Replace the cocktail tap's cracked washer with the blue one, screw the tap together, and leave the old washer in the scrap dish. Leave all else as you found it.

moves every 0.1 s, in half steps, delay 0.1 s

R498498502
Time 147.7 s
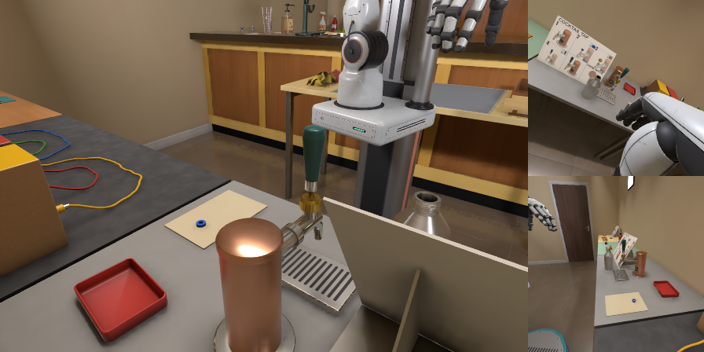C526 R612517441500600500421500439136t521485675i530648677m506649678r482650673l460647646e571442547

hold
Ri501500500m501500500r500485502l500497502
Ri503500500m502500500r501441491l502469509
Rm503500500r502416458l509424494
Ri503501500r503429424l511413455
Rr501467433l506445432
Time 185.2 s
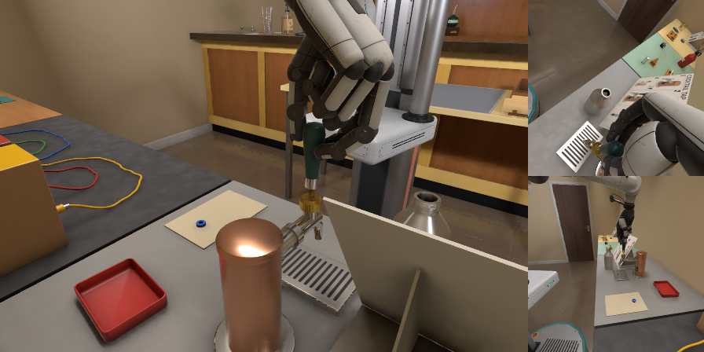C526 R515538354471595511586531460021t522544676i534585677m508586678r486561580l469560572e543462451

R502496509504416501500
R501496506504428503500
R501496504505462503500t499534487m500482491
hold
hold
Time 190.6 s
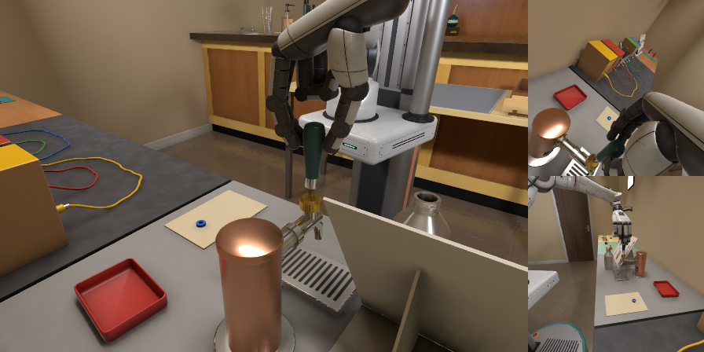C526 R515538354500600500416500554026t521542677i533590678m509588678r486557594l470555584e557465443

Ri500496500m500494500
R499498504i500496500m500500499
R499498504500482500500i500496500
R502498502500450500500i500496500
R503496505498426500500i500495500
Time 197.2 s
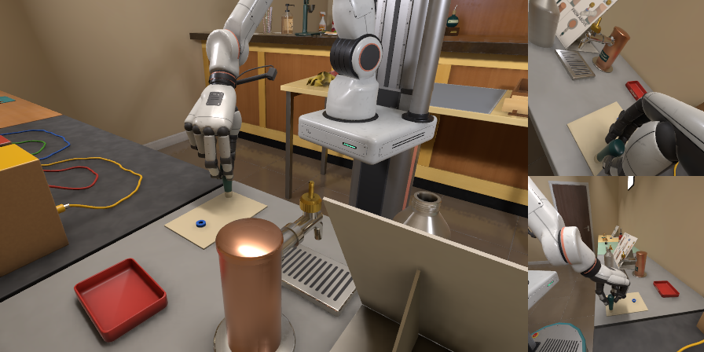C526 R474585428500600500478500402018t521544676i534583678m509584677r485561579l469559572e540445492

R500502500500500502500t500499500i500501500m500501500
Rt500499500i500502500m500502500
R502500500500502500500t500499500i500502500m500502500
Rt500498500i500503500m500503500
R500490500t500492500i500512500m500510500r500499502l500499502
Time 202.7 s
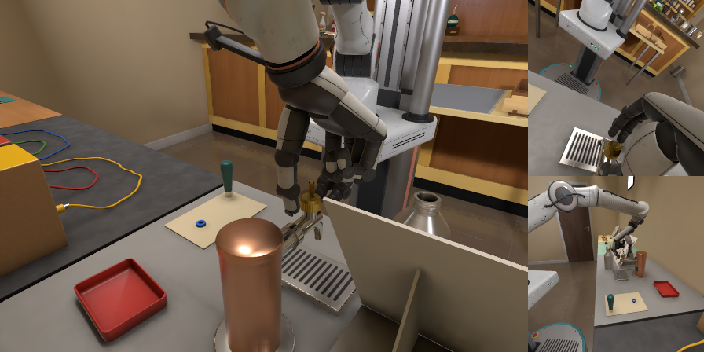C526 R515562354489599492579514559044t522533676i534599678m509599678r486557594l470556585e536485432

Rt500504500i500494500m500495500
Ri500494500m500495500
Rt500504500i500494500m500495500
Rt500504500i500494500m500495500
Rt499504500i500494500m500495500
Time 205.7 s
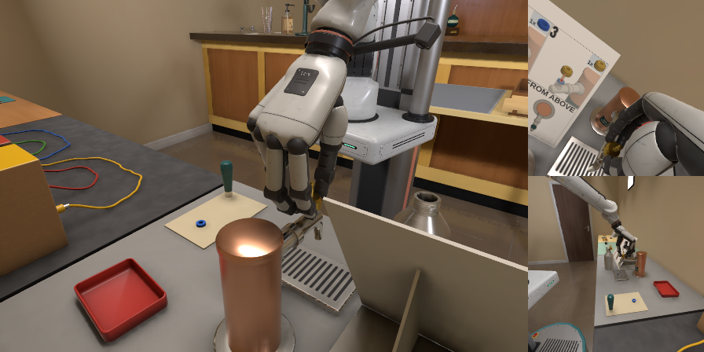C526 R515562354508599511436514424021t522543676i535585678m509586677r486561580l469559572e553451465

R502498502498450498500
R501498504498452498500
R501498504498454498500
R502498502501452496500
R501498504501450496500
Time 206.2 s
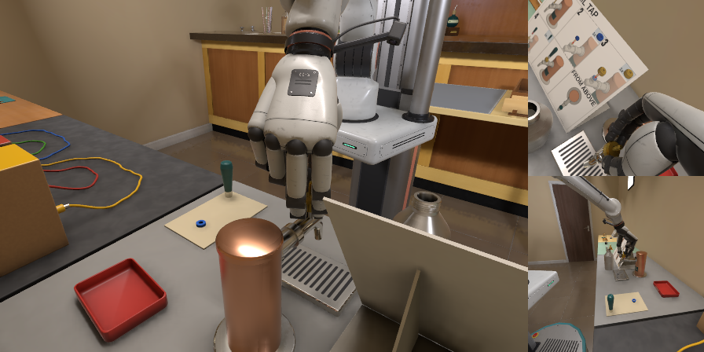C526 R515562354501599513479513403021t522543676i535585678m509586677r486561580l469559572e550451466

R501498504501448496500
R501498504501446496500
R501498504501444496500
R501498504501438496500t504537486i495480493m499485493
R501498504500430498500
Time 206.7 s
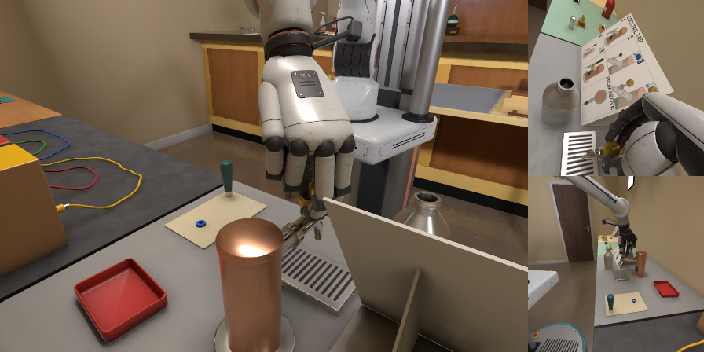C526 R515562354494599513530514406021t523543676i535585678m509586677r486561580l469559572e545454462

R501498506502424498500
R501498506502416498500
R499498506503412496500
R499498506504410499500
R499498506504410499500
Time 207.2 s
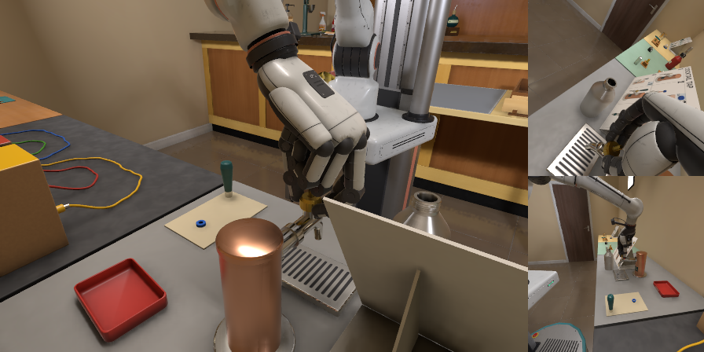C526 R515561354487599505587513453021t523544676i534586679m509586678r486561580l469559572e537464450

R499498506504412501500
R499498504504436501500
R499498504506472501500
hold
hold
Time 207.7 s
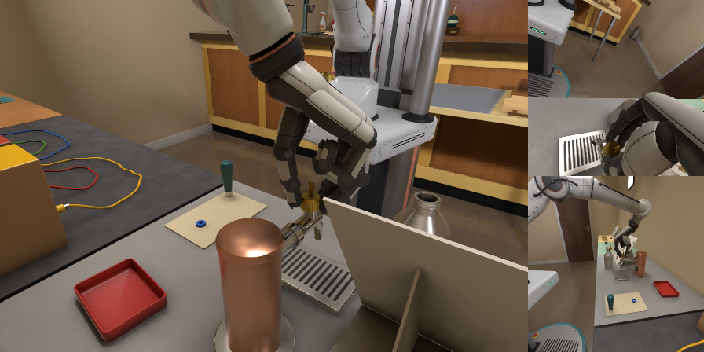C526 R515561354487599496598514516021t523544676i534586679m509586678r486561580l469559572e535477439

Rt502526492i497485495m500489496
R499498504500504500500t501508498i499496499m500497499
Rt500499500i500501500m500501500
R499500504500510502500t500499500i500502500m500501500
R500500502502540502500t500499500i500502500m500502500
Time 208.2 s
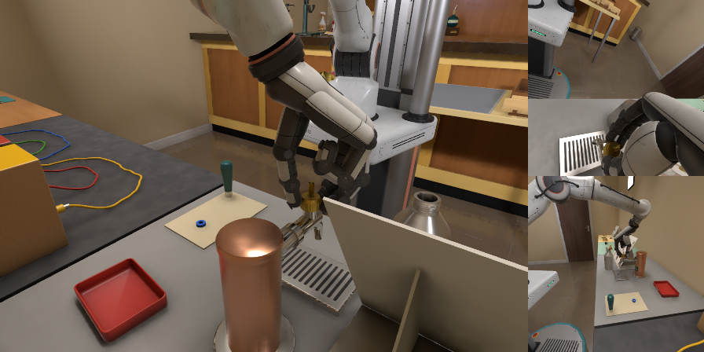C526 R515561354487599497598513515023t523542677i534587679m509587678r486561580l469559572e534477438

R500498502500574500500t500498500i500502500m500502500
R498496500498590500500t500495500i499508500m500505500r500499502l500499502
R498494500498594500500t500491500i499512499m500510499l501497504
R500494500496594499500t499494500m500510499r500497509l501497508
R500494502496588499500i500504499m500505500r500498506l501499505
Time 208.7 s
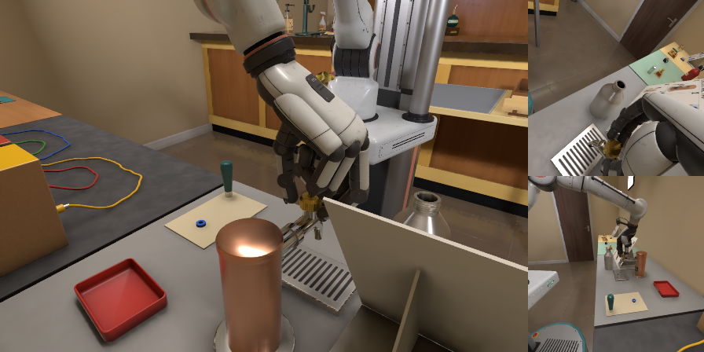C526 R514562354487599508587515453037t522537677i534596679m509594678r486560581l469558574e536466448

R500492502496584501500t499500500i500499500l500500503
R500494500496580501500r500500503l501500502
R502494500496570501500t500501500l500500502
R502496502496560501500i500499500r500500503l501500502
R500496502498560502500r500500503l500500503
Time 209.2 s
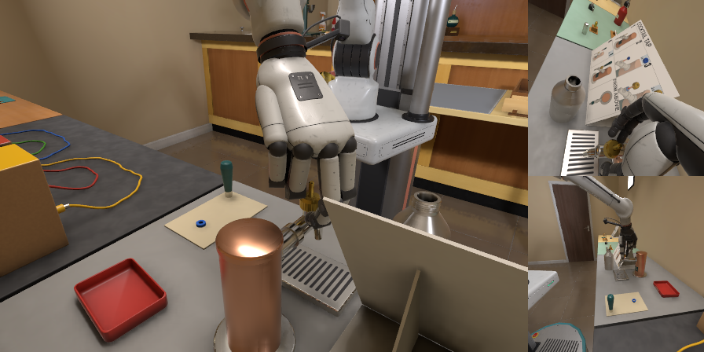C526 R514562354496599514530515406044t521534677i534599678m509599678r486558589l469556581e544455461

R500494502498558502500r500500503
R500494500498554502500r500500503
R502496502498552500500l501500501
R502496502500550500500
R500496502500550502500
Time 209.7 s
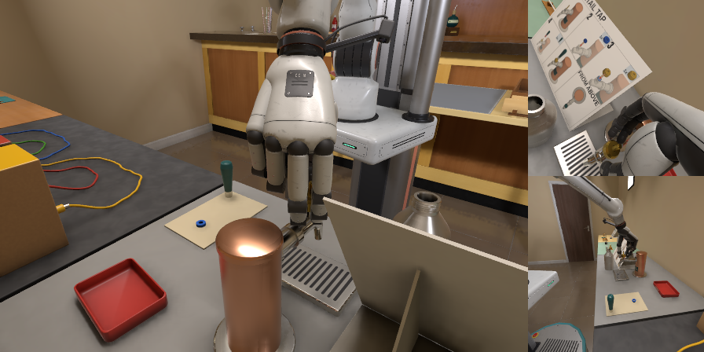C526 R514562354504599514479514403043t521534677i534599678m509599678r486557594l469556584e549451466

R500496502500552502500
R500496502500552502500
R500498502502552502500
R499498504502556500500
R499498504500558500500
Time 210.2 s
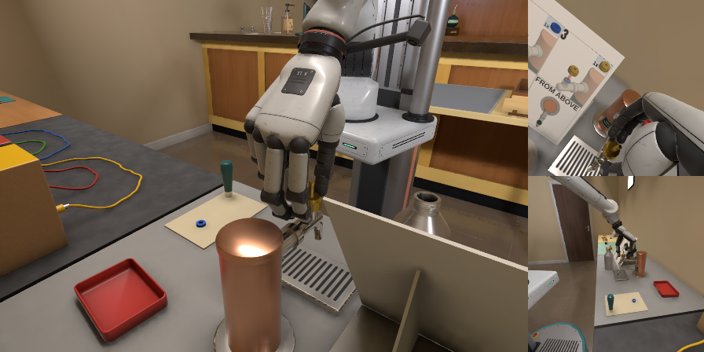C526 R514562354509599511436514424043t521534677i534599678m509599678r486558594l470556584e553450466

R499496504500570502500
R499498504502586502500
R499498504502596500500
R501500504502604500500
R501500506502608500500
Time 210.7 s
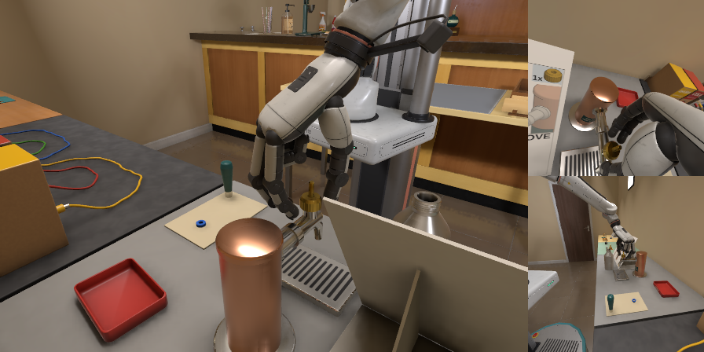C526 R514561354514599501402514485043t521534677i534599678m509599678r486558594l470556584e555454457

R503500505502612500500
R503500505502614498500
R505500505502616498500
R503500507502618498500
R505502505503618496500
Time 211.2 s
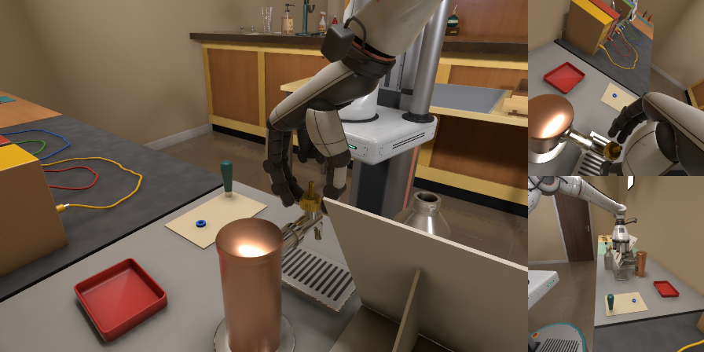C526 R514561354508599488438514578043t521534677i534599678m509599678r486558594l470556584e552470439

R505502503501616496500
R505502503500610498500
R504500503500604498500
R504498501498592498500
R504496503498586498500
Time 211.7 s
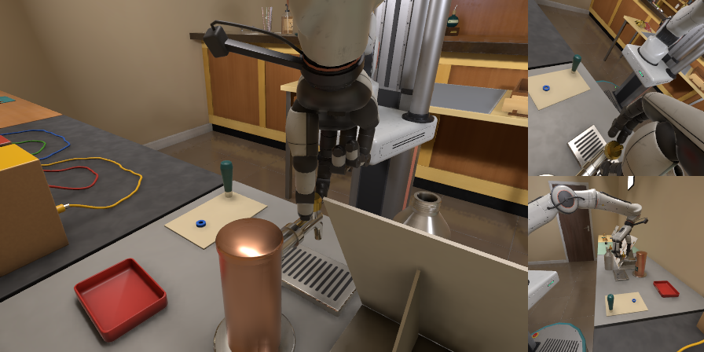C526 R514562354493599488537514592043t521534677i534599678m509599678r486558594l470556584e542487428

R505496503498576498500
R504496503496548497500
hold
hold
R500496502498500498500
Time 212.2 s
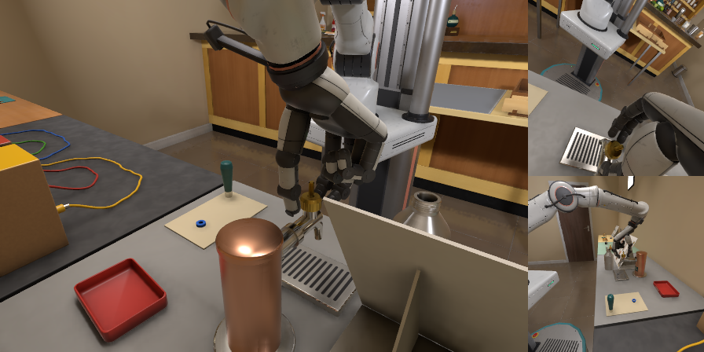C526 R515562354488599492579514560043t521534677i534599678m509599678r486558594l470556584e537485431

hold
hold
Rt500503500i500497500m500497500
Rt500505500i500495500m500495500
Rt500505500i500495500
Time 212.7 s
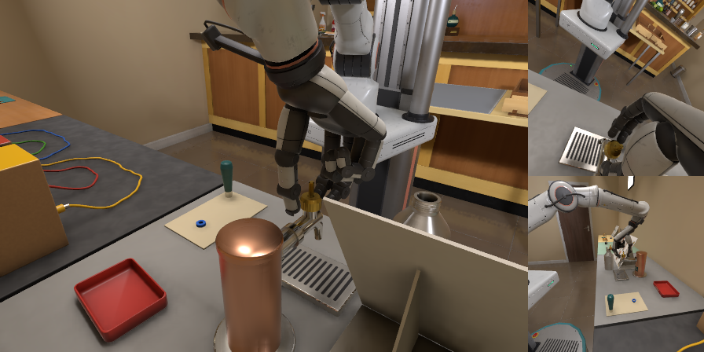C526 R515562354489599492579514560040t522536677i534597678m509598678r486558594l470556584e536485431

Rt500505500i500495500m500495500
Rt500504500i500495500m500495500
Rt500504500i500495500m500495500
Rt500504500i500495500m500495500
Rt499504500i500499500m500499500
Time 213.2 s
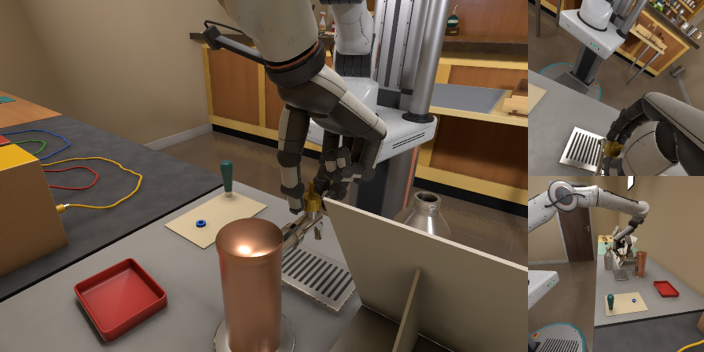C526 R515562354489599492579514559026t522542677i534590678m509590678r486558594l470556584e536485431

Rt500512497i499494498m500495498r500500498l500500499
Rt502525492i498488496m499488495r500500496l500500496
R501498504500496500500t504536486i497482494m499483492r500500496l501500496
R501498504500466500500t504534486r500500496l501501496
R501498506500436500500t504536486i497481494m500482493r500500496l501501496
R499496506500420502500r500500496
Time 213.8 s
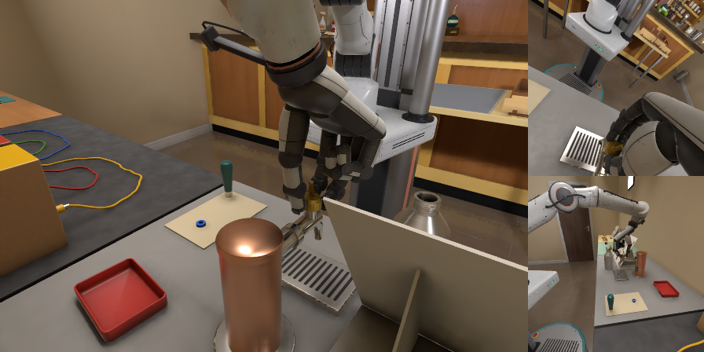C526 R515562354490599490572514568021t522545676i534588678m508588677r486557589l470556580e537486430

R499496506500408502500i497482494m500483493r500501496l500501497
R497498505502400502500r500501496l500501497
R497498504502394502500
R495498503502386502500r499501496l500501497
R495498503499384504500
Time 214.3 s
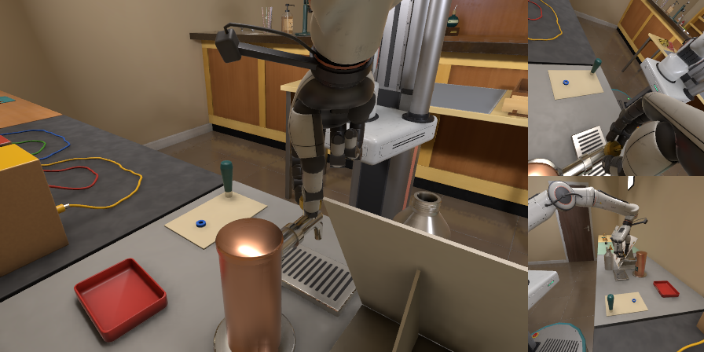C526 R515562354502599486494514599021t522544677i534587678m509587677r486558583l470558575e546482431

R495496503499384504500
R496496501500384502500m499484493r500502498l500501499
R496496501500388502500
R498496502498390502500
R498496502498390502500
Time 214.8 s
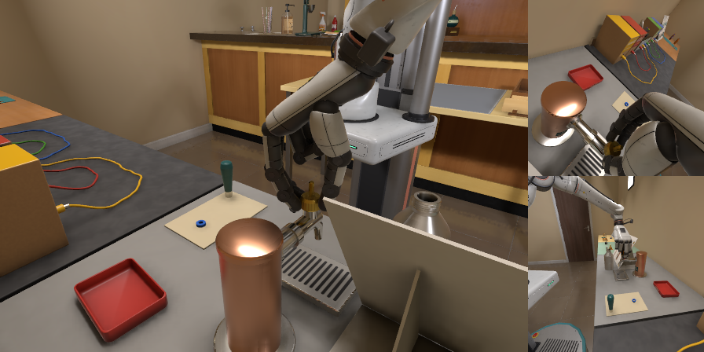C526 R515562354514599496409515539021t522544677i534586678m509587677r486560580l469560573e555463446

R498496502498396502500
R500496502496406501500
R500496502496412499500
R500496502496428499500
R500496502496442499500
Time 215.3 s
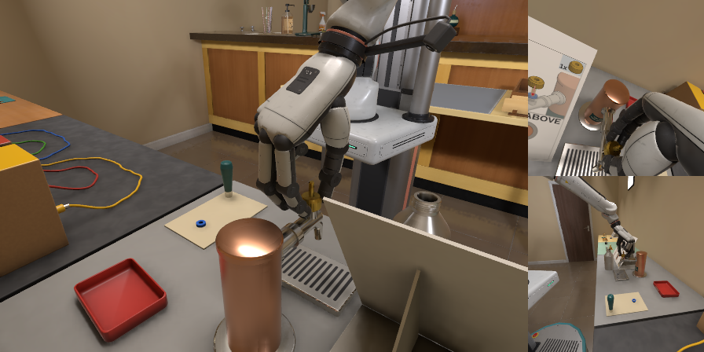C526 R515561354512599509416515447021t523544677i534587678m509587677r486560580l469560572e555452462

R500496502496446499500
R500496502498448500500
R500496502498448498500
R500496502498450498500
R500496502498452498500
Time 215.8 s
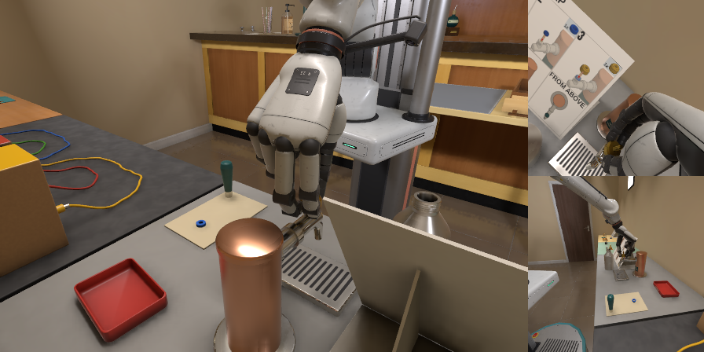C526 R515561354505599513455514412021t523544677i534587678m509587677r486560580l469560572e552450466

R500496502498452498500
R500496502498450498500t502537486m499485494r499501499
R500496502498448498500
R500498502498446498500
R500498502500444498500
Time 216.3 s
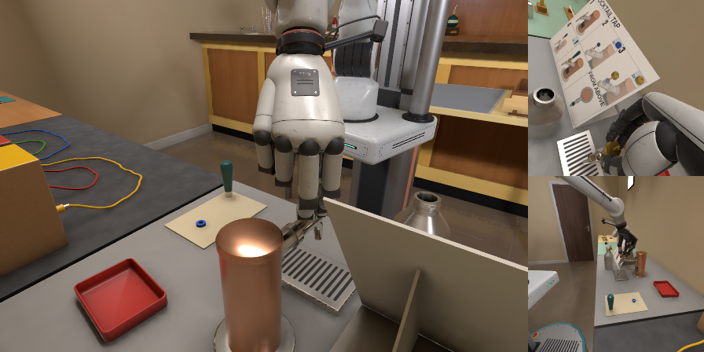C526 R515561354498599514502514401021t523544677i534587678m508587677r485561579l469560572e548452465

R500498502501442496500
R500498502501436496500
R500498502500428498500
R499498504500420498500
R499498504502414498500
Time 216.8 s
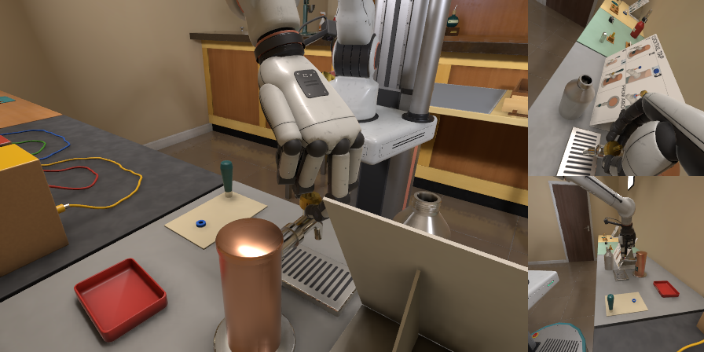C526 R515561354491599511558514419021t523544677i534587678m508586677r485561579l469560572e541458457

R499498504502410498500t501537486m500486494
R499498504502408498500
R499498504502410498500
R499498504504416501500
R499498504504446501500
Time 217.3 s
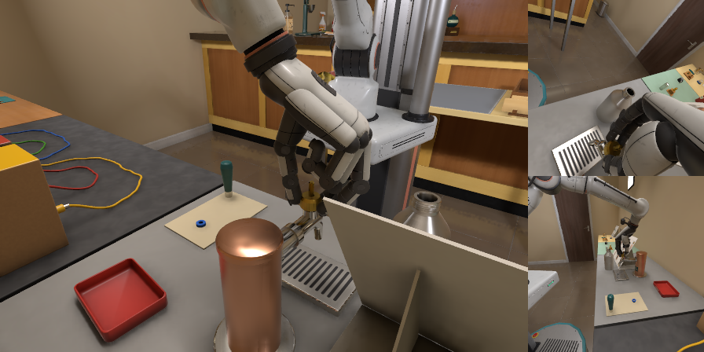C526 R515561354486599499599513490021t522545677i534587678m508587678r485561579l469560572e535471443

R500498502504482501500
hold
hold
Rt501530489i498486495m500488495
R502498502500502502500t500512497i499495498m500495498
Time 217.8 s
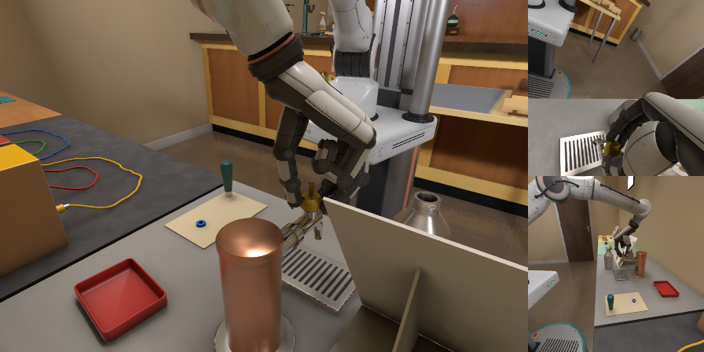C526 R515561354487599497598513515021t521545677i534587678m508587678r485561579l469560572e534477438

Rt500499500i500501500m500501500
R502498502500508500500t500499500
R500498500500540500500t500499500i500502500m500502500
R500498500500572502500t500499500i500502500m500502500
R500496502500588502500t500496500i499505500m500505500r500499501l500499501
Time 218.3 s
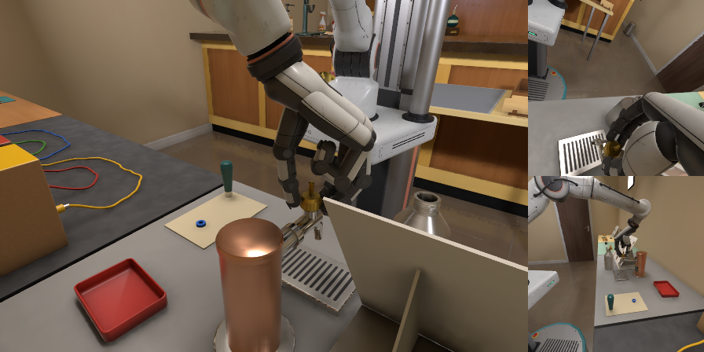C526 R515561354486599500599514502026t521542677i534589678m508589678r485561579l469560572e535475440

R500494502498592500500t500490500i499510500m500510500r500498506l501497504
R498494500496592499500t500492500i499508500m500508500r500498505l502496506
R498496502494586501500t500496500r500498509l501499506
R500496502495580503500r500500506l500499503
R500496502496578501500r500500505l500500502
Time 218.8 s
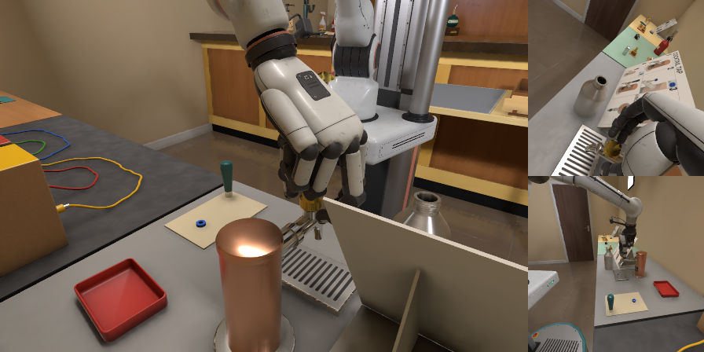C526 R515561354491599512567515427044t521533677i533599678m508599678r486558586l470556578e539460454

R500496502496568501500r500500503l500500502
R497496504497560504500r500500503l501500502
R500496502497556504500l501500502
R500496502497556504500r500499502l501500502
R500496502498552502500l500500502
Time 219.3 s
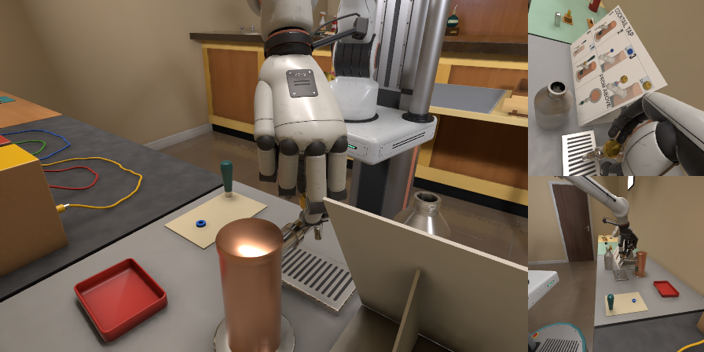C526 R514561354500599515509515402044t521534677i533599678m508599678r486558592l469556582e546453463

R500496502500550502500r500499501l500500502
R500498502500550502500
R499498504499550504500l501499501
R501498504499548504500
R500496502500550502500
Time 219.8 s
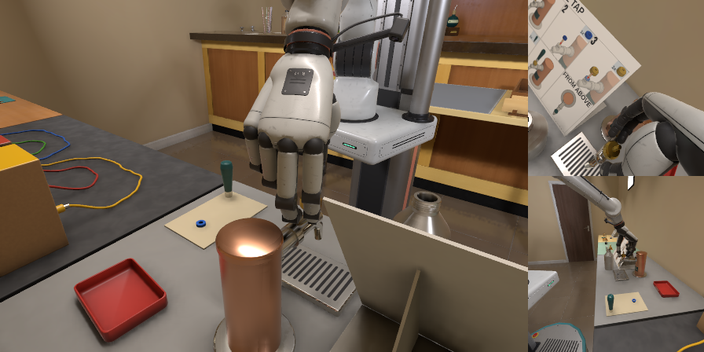C526 R514561354507599513461514409044t521534677i533599678m508599678r486557594l469556584e551450466

R499498504502552502500
R499498504502554502500
R499498504502554502500
R499498504502566502500
R499498506502582502500
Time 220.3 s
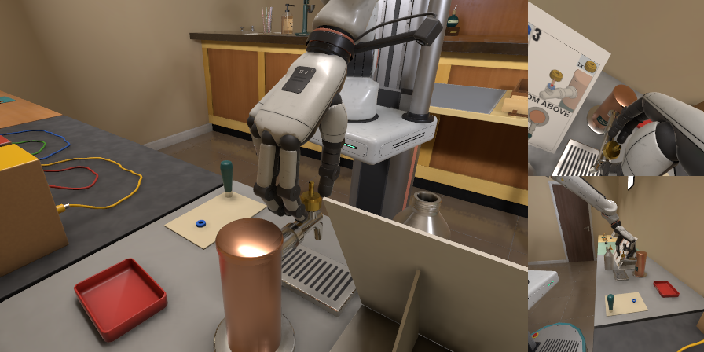C526 R514561354512599508422514439044t521534677i533599678m508599678r486557594l470555584e554451464

R499498504502594502500
R499498504504602501500
R501500506504608501500
R503500507504610501500
R503500507502610498500
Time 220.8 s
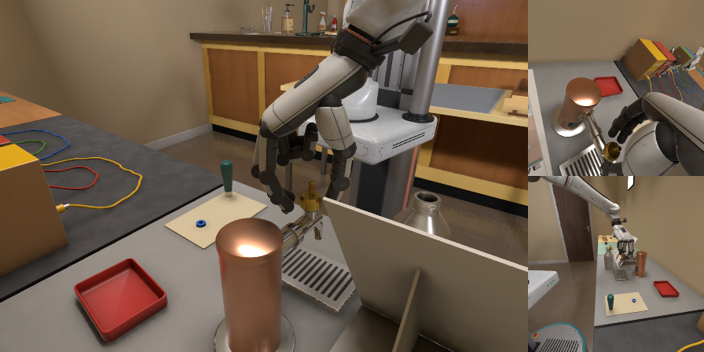C526 R514561354514599495404514525044t521534677i533599678m508599678r486557594l470555584e555459451

R503502505502612498500
R503502505502616498500
R505502505503616496500
R505502505501612496500
R505502503500610498500
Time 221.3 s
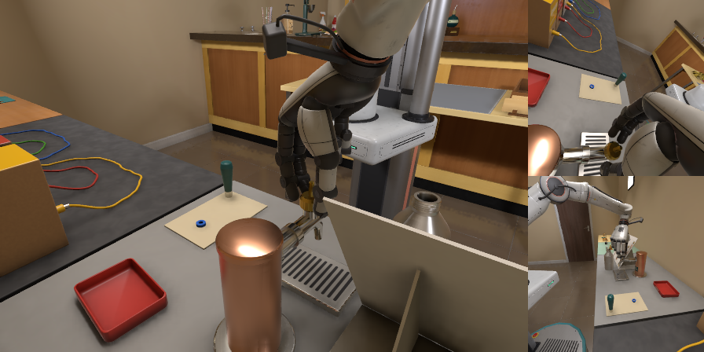C526 R514561354502599486476514596044t521534677i533599678m508599678r486557594l470555584e548478433

R504500503500602498500
R504500503499594496500
R504498503499586496500
R504496503498576498500
R502496502496548497500
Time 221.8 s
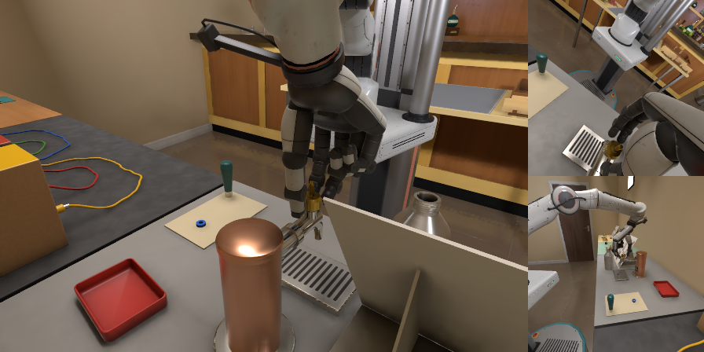C526 R515561354490599491565514575044t521534677i533599678m508599678r486557594l470555584e538488429

R502496502496518497500
hold
hold
Rt500503500i501498500m500498500
Rt500506500i501495500m500495500
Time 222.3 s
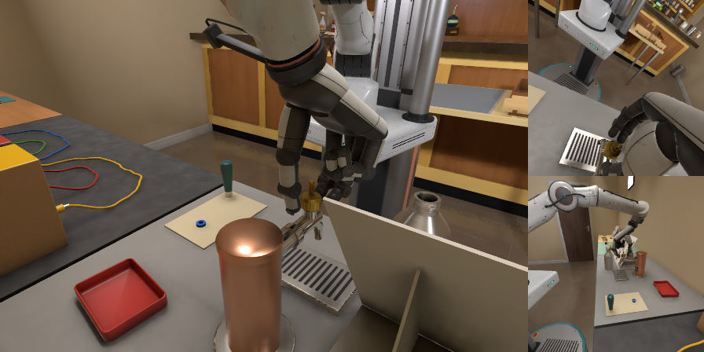C526 R515561354489599492580514559044t521534677i533599678m508599678r486557594l470555584e536485431

Rt500506500i500495500
Rt500505500i500495500m501495500
Rt500505500i500495500m501495500
Rt500505500i500495500m500495500
Rt500505500i500495500m500495500
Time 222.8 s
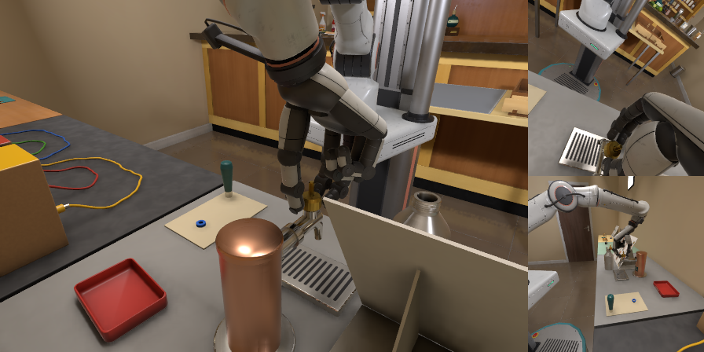C526 R515561354489599492579514559030t521541677i534592678m509593678r486557594l470555584e536485432

Rt500500499i500495500m500495500
R499498504500496500500t500506498i499497499m500498499
R499498504500468500500t502520494i498492497m499492496r500501497l500501498
R497498504500438500500t503534489i497486495m499487494r500500496l501501496
R499498504500422502500t504538486i497483494m499483493r500500496
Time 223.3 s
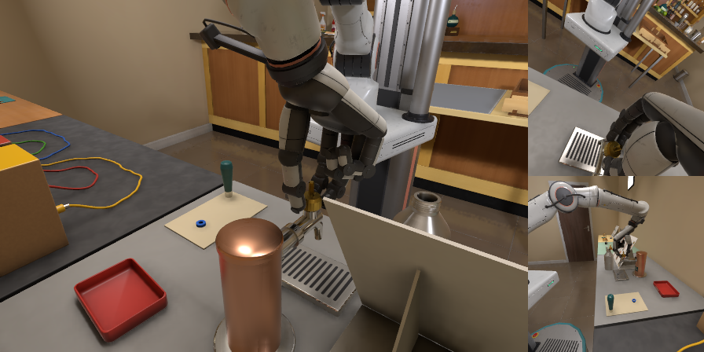C526 R515561354490599491573514567024t521543676i533588678m509589678r486557593l470555584e537486431

R499498506500410502500r500500496l501501496
R499498506502402502500i498482494r500500496l501501497
R497498504502394502500r500501496l501501497
R497498504502386502500r500501496l500501497
R495498503502384502500
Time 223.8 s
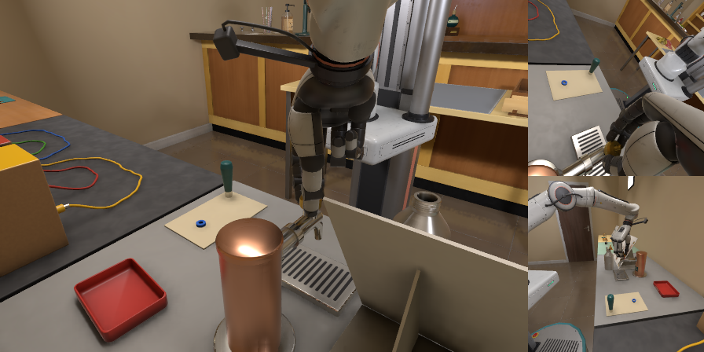C526 R515561354502599485496515599021t522545677i534587678m508588677r486557587l470557578e546482431

R495498503499386504500t503537486r500501496l500501497
R496496501499386504500
R498496502500388502500i497484494m500485493r500501497l500501497
R496498501498390502500r499501497
R498498502498390502500
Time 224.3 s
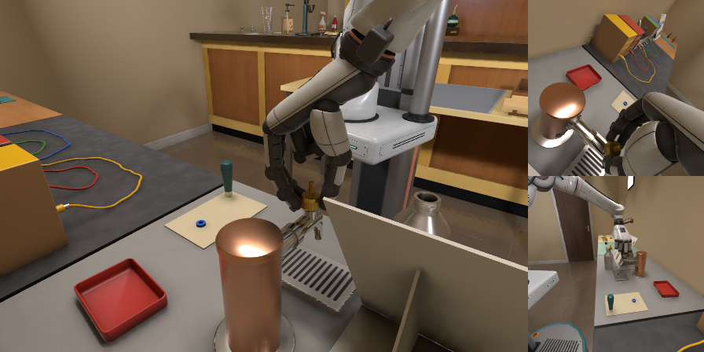C526 R515561354514599495410515541021t521545677i534586678m508587677r486559582l469559574e555463446

R498496500498394502500r499502499
R498498500496406501500
R500498502496412501500
R498496502496424501500
R498498502496440499500
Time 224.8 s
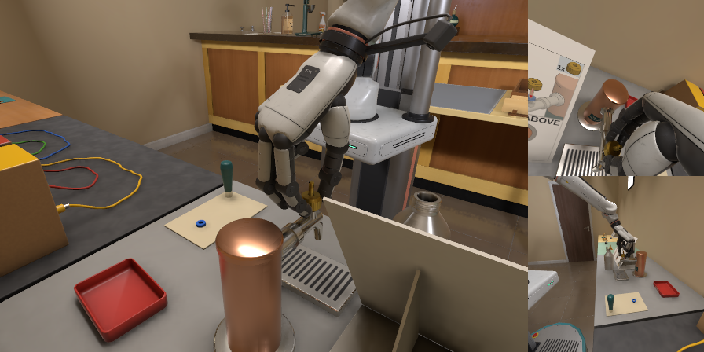C526 R515561354512599509415515449021t521545677i535586677m509587677r485560580l469559573e555452462

R498498502496446499500
R498498502498448498500
R498498502498448498500
R498498502496450497500
R500498502496450499500
